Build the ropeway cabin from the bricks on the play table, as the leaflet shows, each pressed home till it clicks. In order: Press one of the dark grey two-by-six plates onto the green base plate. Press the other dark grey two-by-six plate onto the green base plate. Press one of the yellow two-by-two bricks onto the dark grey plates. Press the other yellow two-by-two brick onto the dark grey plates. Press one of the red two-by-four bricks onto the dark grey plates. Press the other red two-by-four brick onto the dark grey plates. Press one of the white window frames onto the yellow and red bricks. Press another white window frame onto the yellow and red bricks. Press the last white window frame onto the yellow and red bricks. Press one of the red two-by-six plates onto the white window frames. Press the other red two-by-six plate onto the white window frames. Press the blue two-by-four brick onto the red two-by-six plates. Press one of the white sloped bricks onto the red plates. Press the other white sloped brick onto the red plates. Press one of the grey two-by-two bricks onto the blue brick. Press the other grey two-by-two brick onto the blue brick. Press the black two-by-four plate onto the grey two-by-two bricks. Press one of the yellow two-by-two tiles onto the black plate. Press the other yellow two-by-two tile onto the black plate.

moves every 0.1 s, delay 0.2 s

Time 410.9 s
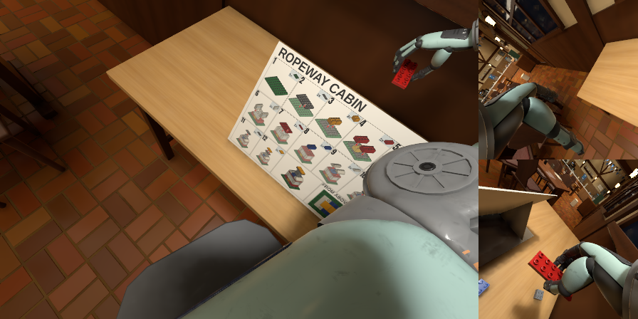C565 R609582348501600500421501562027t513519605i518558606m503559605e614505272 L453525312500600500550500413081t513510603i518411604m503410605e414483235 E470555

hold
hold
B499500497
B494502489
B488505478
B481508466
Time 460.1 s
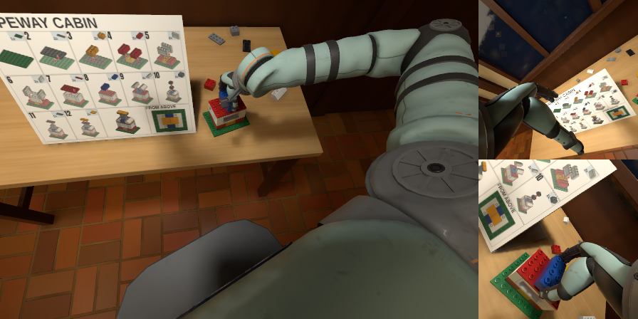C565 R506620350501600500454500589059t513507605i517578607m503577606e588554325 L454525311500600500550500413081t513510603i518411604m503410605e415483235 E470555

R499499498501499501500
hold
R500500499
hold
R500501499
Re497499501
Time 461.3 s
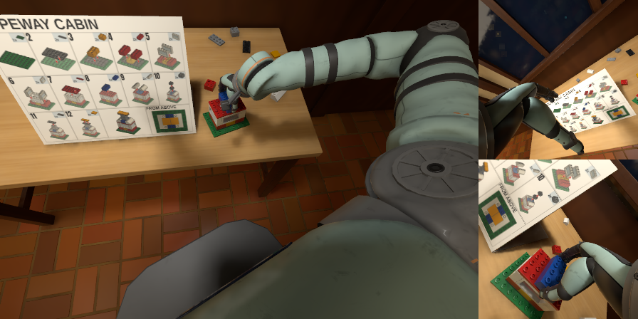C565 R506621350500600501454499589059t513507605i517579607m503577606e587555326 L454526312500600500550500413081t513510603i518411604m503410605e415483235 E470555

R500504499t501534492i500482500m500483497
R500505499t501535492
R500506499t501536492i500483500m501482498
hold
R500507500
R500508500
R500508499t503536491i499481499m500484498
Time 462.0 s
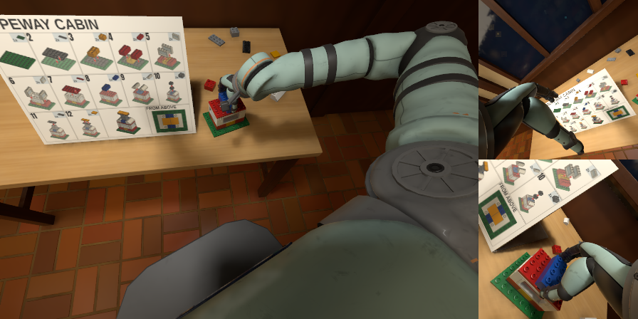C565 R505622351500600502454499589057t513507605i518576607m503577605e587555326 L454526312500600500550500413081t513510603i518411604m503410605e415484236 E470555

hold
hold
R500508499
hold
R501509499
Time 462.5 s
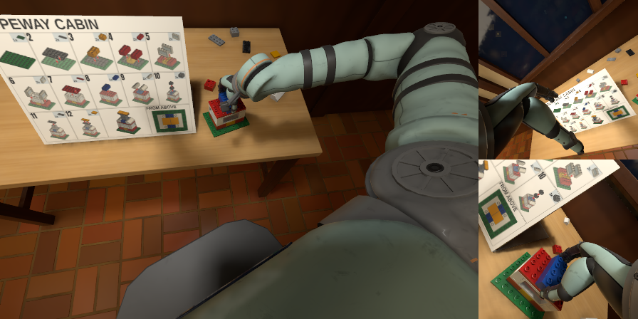C565 R505622351500600502454499589057t512507604i517576606m503576605e587556327 L453526312500600500550500413081t513510603i518411604m503410605e415484236 E470555

hold
R500509499
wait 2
R501506500t502528495i500486500m501488499
R501504500t501510500i500495501m500496500
R501503499t500499500i500501500m500501500
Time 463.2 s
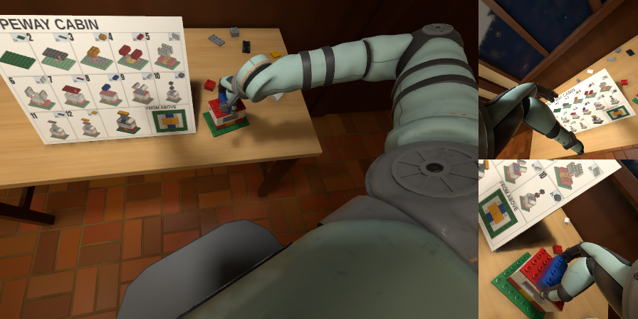C565 R505623351500600502454498589057t512507604i517576606m502576605e587556327 L453526312500600500550500413081t513510603i518411604m503410605e414484236 E470555

R501502499t500499500i500501500
R501501499t500499500i500502500m500502500
Rt500499500i500502500m500502500
Rt500495499i500506499m500506500
Rt500486499i500509498m500510500
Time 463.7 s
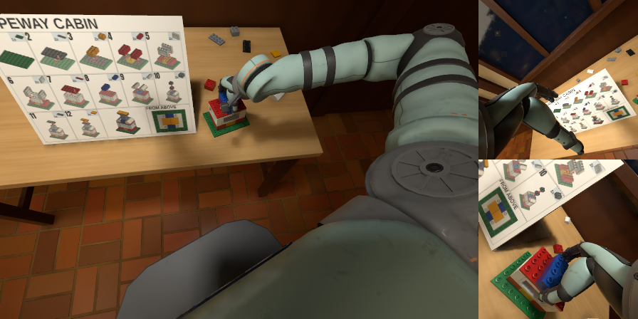C565 R506623350501600501454499589062t513503604i517578606m503578605e587556325 L454525311500600500550500413081t513510603i518411604m503410605e415483235 E470555

Ri501509498m501510500
R499498499
Rt500498500i501502500m501502501
hold
R500493498m500499500
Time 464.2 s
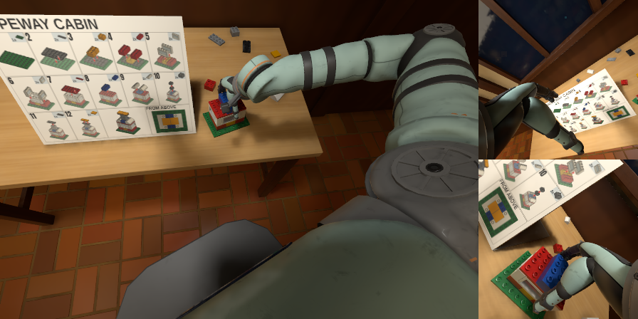C565 R506623350501600501454499589081t512490603i517589604m503589605e587556325 L454525311500600500550500413081t513510603i518411604m503410605e415483235 E470555

R501487499
R502481500500502500500
R505476502499504500500i500499500
R510478507499507500500
R514483511500511500500
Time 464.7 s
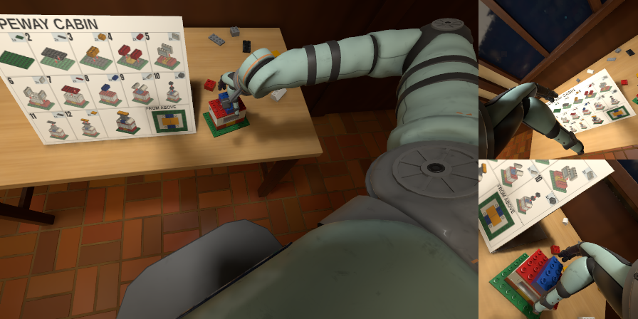C565 R506618350500600501455499589081t512490603i518589604m503588605e588553325 L454525311500600500550500413081t513510603i518411604m503410605e415483235 E470555

R519491514500514500500
R524497516500517500500
R525499517500518500500
R524499518500518500500
R524499519500518499500
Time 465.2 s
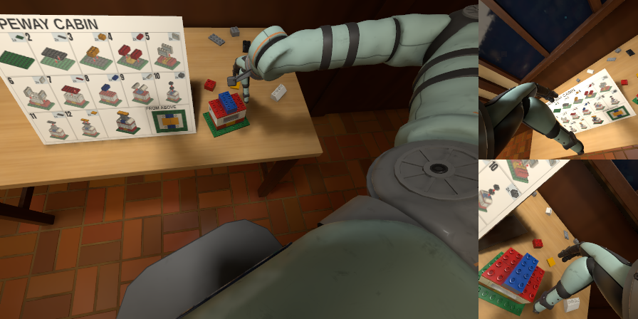C565 R515612357500600500476500597081t512490603i518588604m503589605e592547323 L454525311500600500550500413081t513510603i518411604m503410605e415483235 E470555

R524500518501518499500
R525504517501517500500
R526508516500517500500e500499500
R526510515500518499500
R526511515501518499500
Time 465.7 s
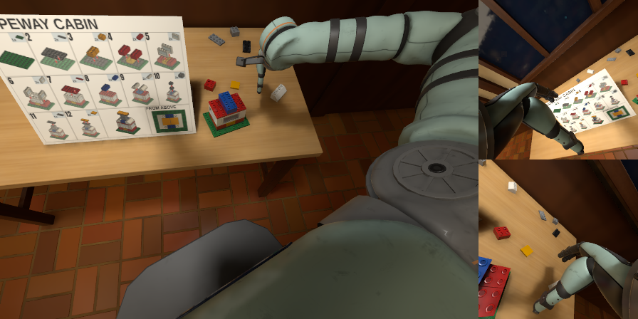C565 R529613367500600500510500600081t512490603i518588604m503589605e595546322 L454525311500600500550500413081t513510603i518411604m503410605e415483235 E470555

R526513514501518499500
R525514513500518500500
R523515514500517500500
R521518514501515499500
R516519510501511499500
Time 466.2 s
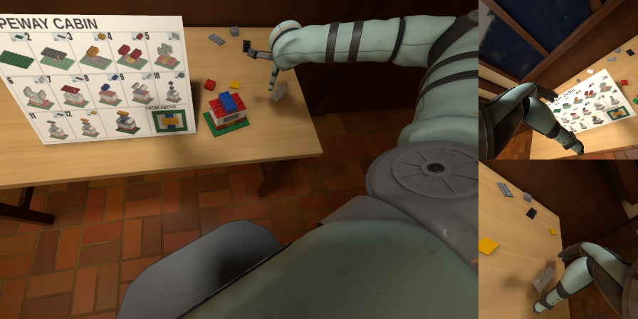C565 R544621376500600499543500590081t512490603i518588604m503589605e594548322 L454525311500600500550500413081t513510603i518411604m503410605e415483235 E470555

R512519506501508500500
R506516502501505500500
R502511499
R500505498
hold
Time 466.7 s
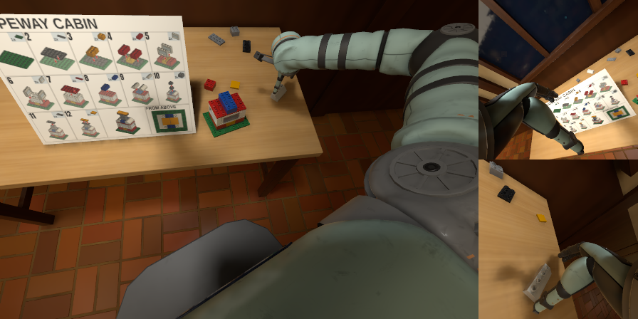C565 R552631381500600500560500580081t512490603i518588604m503589605e592554323 L454525311500600500550500413081t513510603i518411604m503410605e415483234 E470555

R500498499
hold
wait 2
R499503499
R498509498
R498511498
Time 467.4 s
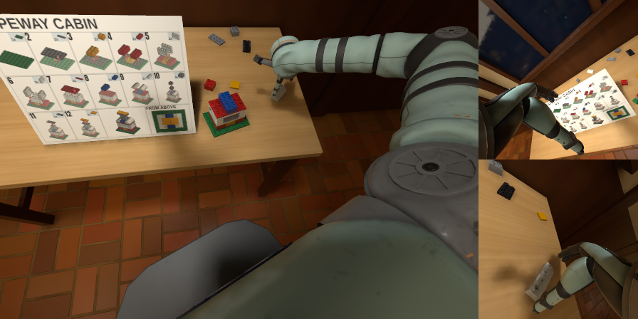C565 R552633381500600500560500580081t512490603i518588604m503589605e592555323 L454525311500600500550500413081t513510603i518411604m503410605e415483234 E470555

R498511499
R499508499
R500505499
hold
hold
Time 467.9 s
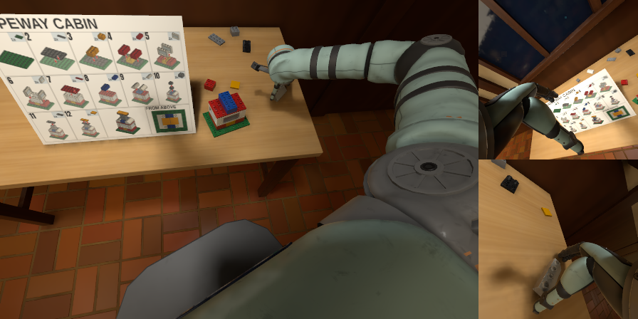C565 R551639381501600500560500580081t512490603i518588604m503589605e590559323 L454525311500600500550500413081t513510603i518411604m503410605e415483234 E470555

hold
Rt500508501i500491501m500495500
hold
Rt500507501m500495500
Rt500505500i500494500m500495500
Rt500504500i500494500m500495500
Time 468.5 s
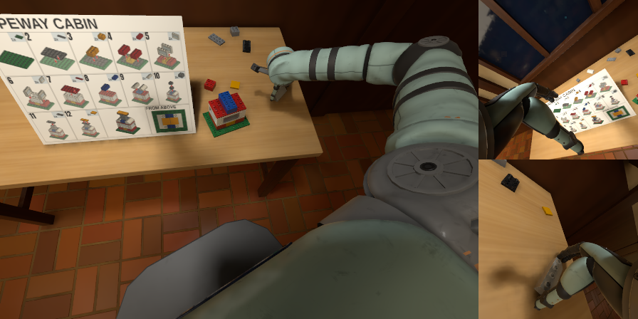C565 R551640381500600500560499580075t513496604i518581605m503585605e590559323 L454525311500600500550500413081t513510603i518411604m503410605e415483234 E470555

Rt500504500m500495500
Rt500504500i500494500m500495500
Rt500499500i500499500m500495500
Rt500499500m500495500
Rm500495500
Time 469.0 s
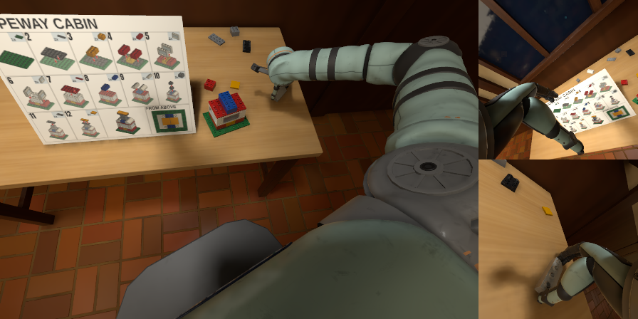C565 R551640381500600500560499580062t513501604i518574605m504577605e590559323 L454525311500600500550500413081t513510603i518411604m503410605e415483235 E470555

Rm500495500
Rt500502500i500498500m499500500
Rt500509501i500494500m500499500
Rt501516501i500491500m500497500
Rt501519500i500489500m501494499
Rt501517500
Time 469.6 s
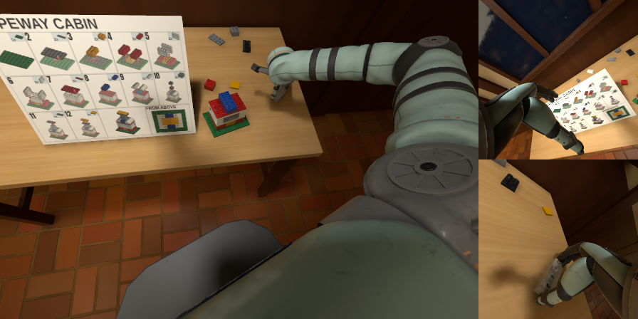C565 R551640381500600500560500580060t513501605i518573605m503574605e590559323 L454525311500600500550500413081t513510603i518411604m503410605e415483235 E470555

Ri499488499
hold
hold
R499493499
R499487498500499500500
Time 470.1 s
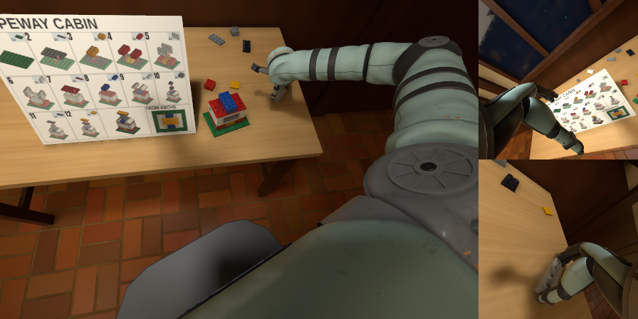C565 R551640381500600500560500580059t513502605i518572605m504573605e590559323 L454525311500600500550500413081t513510603i518411604m503410605e415483235 E470555

R498480498500497500500
R497474497500495500500
R494470494499492500500
R490470491499490500500
R485475488500487500500
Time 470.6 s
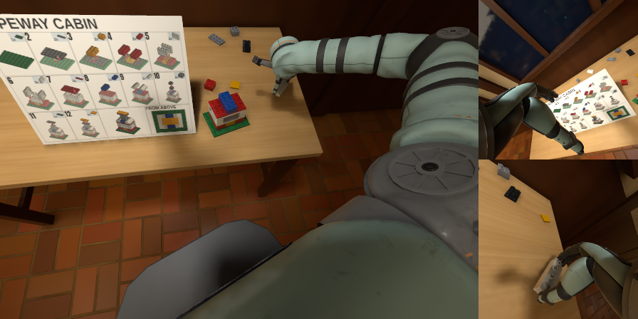C565 R550631380500600500555500583059t513502605i518572605m504573605e592555323 L454525311500600500550500413081t513510603i518411604m503410605e415483234 E470555

R482481486500485500500e503488499
R480484485500484500500
R478484485500483500500
R478484484499483500500
R478484482499484500500
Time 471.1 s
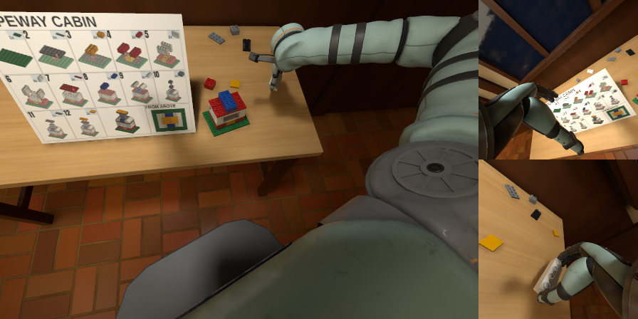C565 R541619373501600500531500595059t513502605i518572605m504573605e596547321 L454525311500600500550500413081t513510603i518411604m503410605e415483234 E470555

R478485482500484501500
R479487484500483501500
R480490485500483500500
R481493484500484500500
R482496484499484500500
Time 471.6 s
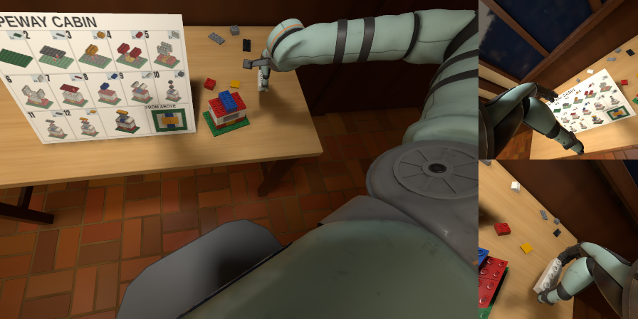C565 R529612365500600500499500600059t513502605i518572605m504573605e597544320 L454525311500600500550500413081t513510603i518411604m503410605e415483234 E470555

R482499485499484500500
R482501486500484501500t500517500i500489500
R482502487500485501500
R483505489500488501500
R485507491499490501500
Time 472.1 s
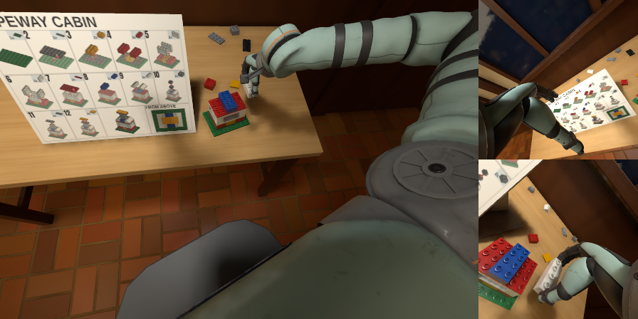C565 R519612358500600500469500595059t513502605i518573605m504573605e596544320 L454525311500600500550500413081t513510603i518411604m503410605e415483234 E470555

R490507493499494501500
R494506495500497502500
R497502498
hold
hold
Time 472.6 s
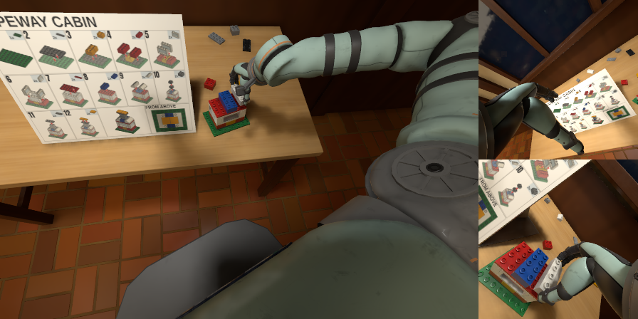C565 R513617354498600499456500590059t512502605i518572605m504573605e594548322 L454525311500600500550500413081t513510603i518411604m503410605e415483234 E470555

hold
R498501498
R497503497499501501500
R497504497
R497504497
hold
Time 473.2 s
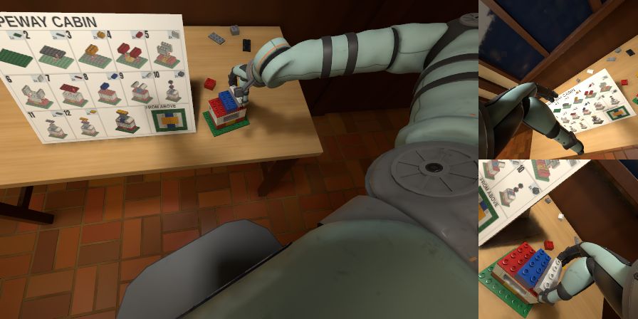C565 R512618354497600498457500590059t512502605i518572605m504573605e594549322 L454525311500600500550500413081t513510603i518411604m503410605e415483234 E470555

hold
hold
R500499499500500501500
R500500499
R500500499
R500500499
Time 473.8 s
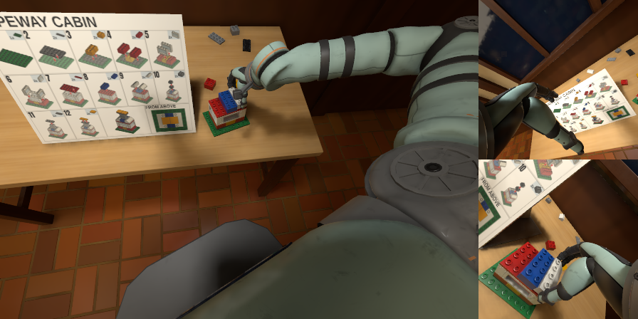C565 R512619354496600498457500590059t512502605i518572605m504573605e593551322 L454525311500600500550500413081t513510603i518411604m503410605e415483234 E470555

R500501499
R500502499
R500502499
R500503499
hold
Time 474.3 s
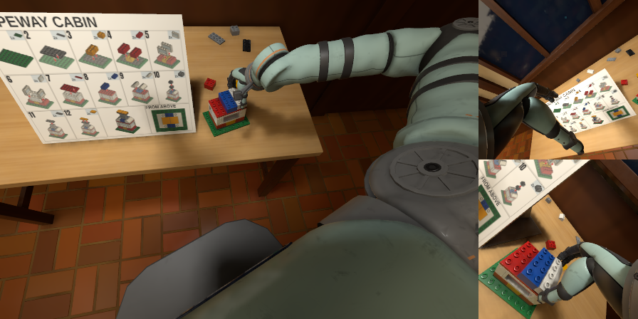C565 R512620354496600498457500590059t512501605i518572605m504573605e593551323 L454525311500600500550500413081t513510603i518411604m503410605e415483235 E470555

hold
R500503499t502521499i499487499m499493500
R500505499t503533496i499479497m499489499e497500502
Rt503537494i499477496m499488499
R500506499t503538494i500476496m500488499
R500507498
R501507498
